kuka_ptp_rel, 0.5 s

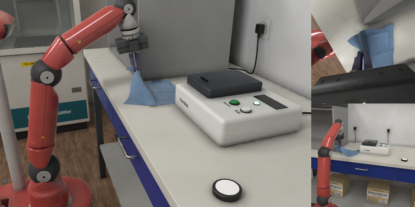R joints 2 3 3 57 2 110 -84, 439 17 986, 17 5 -98, 98 -7 16, 6. Torso joints 192. Camera 134 -1031 1315, 31 86 -40, 94 -34 0

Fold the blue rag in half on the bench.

PTP_REL {A1 1.32, A2 1.58, A3 -0.86, A4 5.75, A5 3.39, A6 -17.55, A7 -2.21}
GRIP(3.8)
